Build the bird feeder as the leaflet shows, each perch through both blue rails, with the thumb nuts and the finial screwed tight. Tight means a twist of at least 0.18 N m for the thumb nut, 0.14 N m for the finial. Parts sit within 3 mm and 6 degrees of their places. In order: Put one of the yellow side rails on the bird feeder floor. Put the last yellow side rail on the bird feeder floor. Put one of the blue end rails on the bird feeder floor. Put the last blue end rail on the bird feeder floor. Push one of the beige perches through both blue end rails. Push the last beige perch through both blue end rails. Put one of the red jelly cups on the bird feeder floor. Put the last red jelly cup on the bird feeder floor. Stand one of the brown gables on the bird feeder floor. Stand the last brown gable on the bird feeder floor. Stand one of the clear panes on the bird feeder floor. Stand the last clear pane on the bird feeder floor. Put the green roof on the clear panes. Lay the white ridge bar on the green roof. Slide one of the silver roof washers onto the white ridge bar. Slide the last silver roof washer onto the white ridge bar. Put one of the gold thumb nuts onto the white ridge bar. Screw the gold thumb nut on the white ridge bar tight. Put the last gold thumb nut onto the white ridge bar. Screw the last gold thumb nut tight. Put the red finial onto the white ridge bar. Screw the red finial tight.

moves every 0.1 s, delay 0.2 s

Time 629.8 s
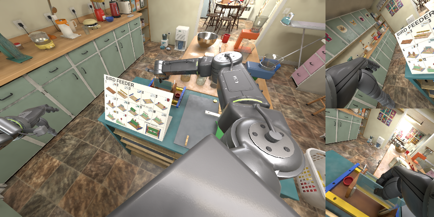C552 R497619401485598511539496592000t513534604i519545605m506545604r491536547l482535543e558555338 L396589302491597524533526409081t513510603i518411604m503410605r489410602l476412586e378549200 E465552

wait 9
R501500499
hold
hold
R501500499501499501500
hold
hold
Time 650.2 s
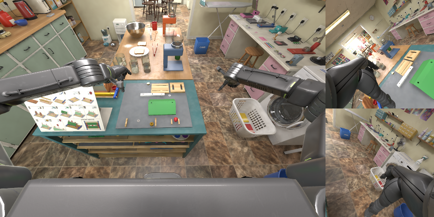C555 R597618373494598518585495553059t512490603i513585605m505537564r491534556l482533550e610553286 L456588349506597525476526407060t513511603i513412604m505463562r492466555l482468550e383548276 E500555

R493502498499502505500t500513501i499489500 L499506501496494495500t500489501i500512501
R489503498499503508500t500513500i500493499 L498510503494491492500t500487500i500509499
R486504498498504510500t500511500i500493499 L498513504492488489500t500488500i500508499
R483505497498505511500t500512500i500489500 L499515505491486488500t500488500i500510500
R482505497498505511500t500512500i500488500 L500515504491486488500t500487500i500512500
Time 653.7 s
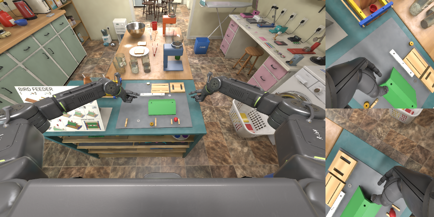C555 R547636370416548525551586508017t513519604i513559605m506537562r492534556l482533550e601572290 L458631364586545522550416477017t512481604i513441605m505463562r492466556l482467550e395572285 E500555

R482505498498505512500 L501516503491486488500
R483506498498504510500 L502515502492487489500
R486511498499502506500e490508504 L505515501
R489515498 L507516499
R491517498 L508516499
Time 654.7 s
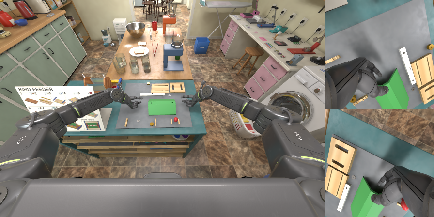C555 R534646369410532530534594502017t513519604i513559605m506537562r492534556l482533550e594581291 L461646366587532537534406501017t512481604i513441605m505463562r492466556l482467550e402582286 E500555

R493512499 L506512498
R495508498 L504508498
L502504498
hold
hold
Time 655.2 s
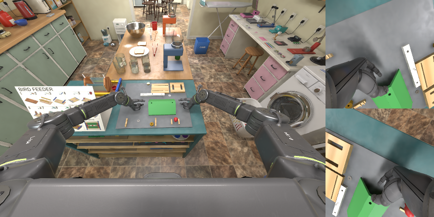C555 R531653369410532530534594501017t513519604i513559605m506537562r492534556l482533550e590585291 L464652366587532537534406501017t512481604i513441605m505463562r492466556l482467550e406586286 E500555

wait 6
L501499499
hold
hold
L501499499
hold
hold
L500499498
Le501491506
Le501483512
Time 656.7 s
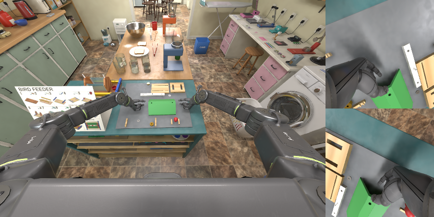C555 R531653369410532531534594502017t513519604i513559605m506537562r492534556l482533550e590585291 L465653366587532537534406501017t512481604i513441605m505463562r492466556l482467550e406586287 E500555

Le502477515
L500499499e503477516
Le505477516
Le507478515
Le508481514
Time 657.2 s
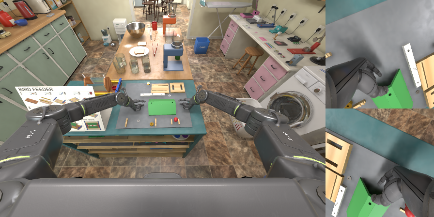C555 R531653369410532531534594502017t513519604i513559605m506537562r492534556l482533550e590585291 L465653366587532537534406501017t512481604i513441605m505463562r492466556l482467550e406579291 E500555

hold
hold
L500499499
hold
hold
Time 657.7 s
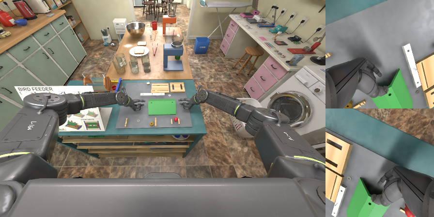C555 R531653369410532530534594502017t513519604i513559605m506537562r492534556l482533550e590585291 L465652366587532537534406501017t512481604i513441605m505463562r492466556l482467550e407571295 E500555

hold
R498500499t500502500i500499500 L501499499t500498500i500501500
R496500499t501507499i501494499r500500499l500500499 L502500499t501491498i501508498m500500499r500500499l500500499
R495500498t500502500i500498500 L505500499t500498500i500502500m499500500r499500500
R494499498t500505499i500495499 L507500499t501492499i501507499m500500499r500500499
R493499498t499498501i499502501l501500500 L508500499t500503501i500497501m500500501r500500501
R492499499r500500501 L508500498l500500501
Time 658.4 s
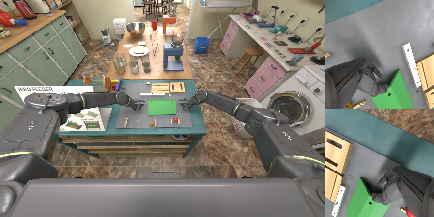C555 R530653369410532531534594501011t513523604i513556605m506537562r492534555l482533550e589585292 L465653366587532537534406501009t513476604i513445604m505463562r492466555l482467550e408572296 E500555

R492500498 L508500498499500500500i499496501
R492500498500501500500t500499500i500501500 L509500498
R492500497 L508500498
R492499497 L508500498
R492499497 L508500498
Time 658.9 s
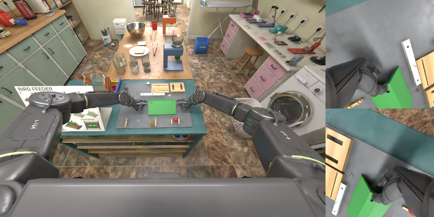C555 R527653369410532531534594501014t512521605i512558606m506537562r492533556l483533550e588586292 L469653366587532537534406502013t513479604i513442605m505463563r492466556l482467550e410572297 E500555

R491500497 L508501499
R491500497 L508501499
R492500497 L507500499
R494499497 L506499499
R496499498 L505499498
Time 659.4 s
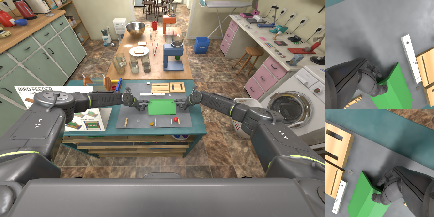C555 R523653368411532531534594501014t512521605i513558606m506537562r492533556l483533550e587586293 L473654366587532537534406502014t513479605i513442606m505463563r492466556l482467550e412572298 E500555

L504499498
R499499498
hold
hold
hold
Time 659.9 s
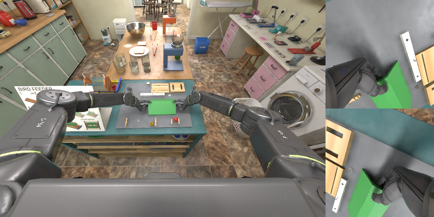C555 R522654368411532531534594501014t512521605i513558606m506537562r492533556l483533550e586586293 L475654366587532537534406502014t513479605i513442606m505463563r492466556l482467550e414572299 E500555

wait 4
R500498499
L501499498
hold
hold
L501499498
R500499498
L501499498
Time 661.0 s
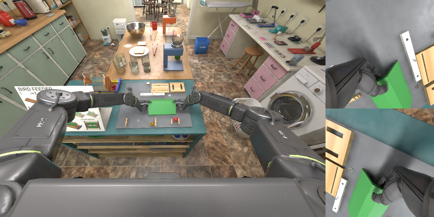C555 R522653368411532531534594501014t512521605i513558606m506537562r492533556l483533550e586586293 L475654366587532537534406502014t513479605i513442606m505463563r492466556l482467550e414571299 E500555

L501499498
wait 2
Rt500504500i500496500 Lt500497500i500504500
Rt500506500i500494500 Lt499494500i500506500
Lt500494500
Rt500505500i501494500 Lt500495500i501506500
Rt500505500i501494500 Lt500495500i501506500
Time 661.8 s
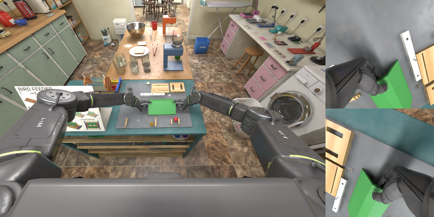C555 R522653368411532531534594501008t512525605i513554606m506537562r492533556l483533550e586586293 L475654366587532537534406502008t513475605i513446606m505463563r492466556l482467550e414571299 E500555

Rt500505500i501494500 Lt500495500i501506500
Rt500505500i501494500 Lt500501500i501506500
Rt500503499i500497499 Li501506499
Rt500507497i501491496r500500499 Lt500493498i500505498r500500499l501500499
R499499499t501514495i502484493m500500497r500500497l500500498 Lt501485495i501511495m500500498r500500498l501500498
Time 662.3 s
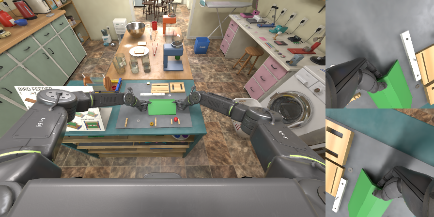C555 R522653368411532531534594501000t513530605i514549607m506537562r492533556l483533550e586586293 L475654366587532537534406502002t513473605i514453606m505463563r492466556l482467550e414571299 E500555

Rt502519492i504481491 Lt502478492i503515492m500500497r500500497
Li503517492l501500498
Rt502518493m500500497r500500498l501500498 L500499498m500500497r500500498l501500498
Rr500500498 Lm500500497r500500498
Rm500500497r500500498l501500498 Lr500500498l500500498
Lt501482493m500500497r500500498l500500498
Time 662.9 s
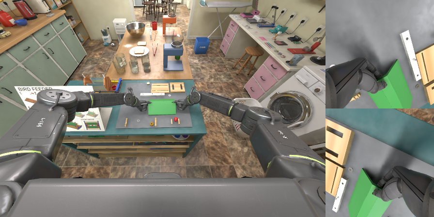C555 R521653368411532531534594501000t513532604i513547606m506537559r492533553l482533548e586586293 L475654366587532537534406502000t513470604i515454605m505463559r492466553l483467548e414571299 E500555

Rm500500498r500500498l500500498
Lm500500497r500500498l500500498
Rm500500498r500500498
hold
Lm500499498r500499498l500499499
Rm500501498r500501499l500501499
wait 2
R500498498 L500498499
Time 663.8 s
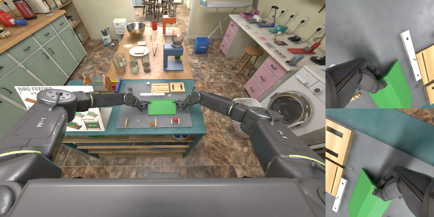C555 R521653368411532531534594501000t513532604i513547606m506538553r492533549l482533544e586586293 L475654366587532537534406502000t513470604i515454605m505462553r492466548l482466544e414571299 E500555

R500496498t501517493r499501499l500501499 L500497499t502482493r500499499l500499499
R501494498e501494503 L500494499e502494502
R501492499 L499492499
R501491499 L499490499
R500490499r500501499 L498489499
R501490499 L499490498
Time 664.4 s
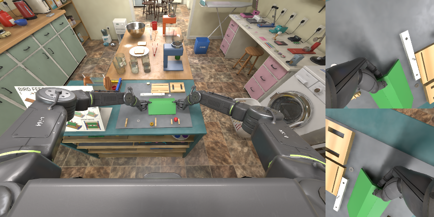C555 R521652367411532531534594501000t512532604i513547606m506538552r491535548l482535543e587584293 L475653366587532537534406502000t514470604i516454605m505462553r492465547l482465543e414570299 E500555

R501490498 L499490499
R501490498 L500490499
R501491499 L500489499
R501492500 L500490499
R501494500 L499493499
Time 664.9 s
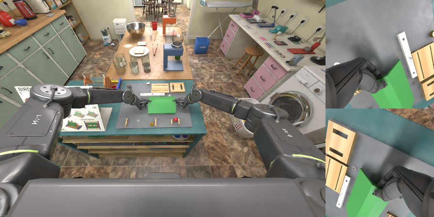C555 R521648367411532531534594501000t512532604i513547606m506538552r491535547l482535543e589582294 L475649366587532537534406502000t513470604i516454606m505462553r492465547l482465543e413566300 E500555

L499496498
hold
hold
hold
hold
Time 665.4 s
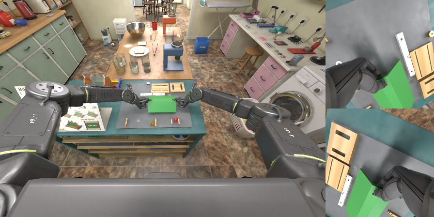C555 R521646368411532531534594501000t512532604i513547606m506538552r491535547l482535543e589581294 L475646366587532537534406502000t513470604i516454606m505462553r492465547l482465543e412564300 E500555

hold
Rt503517494r500501500
hold
Lt504483494r499499500
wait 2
R501496499 L499496499
R501492499 L499493500
R501487500499501500500 L499488501499500500500
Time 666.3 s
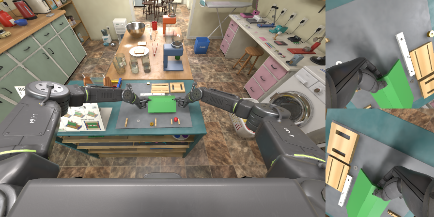C555 R521646368411532531534594501000t512531604i513547606m506538552r491536547l482535543e589581294 L475646366587532537534406502000t514470604i516454606m505462553r491464547l482465543e412564300 E500555

R502483501 L500484502
R501481502498501499500 L500481502498500500500
R501479502 L500480503
R501479501 L500480503499501500500
R502479501499500500500 L500479503499501500500
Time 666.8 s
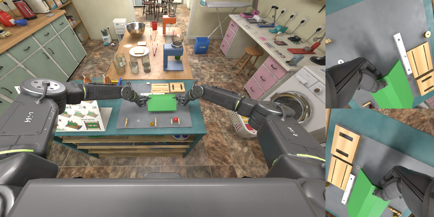C555 R522641369411532532534594500000t512531604i513547606m506538552r491536547l482535543e590579294 L476642367587533536534406503000t514470604i516454606m505462553r491464547l482465543e411561300 E500555

R502479500498500500500 L500479502
R502478500 L500478502498500500500
R502478502498500500500 L500478504
R502478504 L501478506498501500500
R503478506499501500500 L501478507e504491503
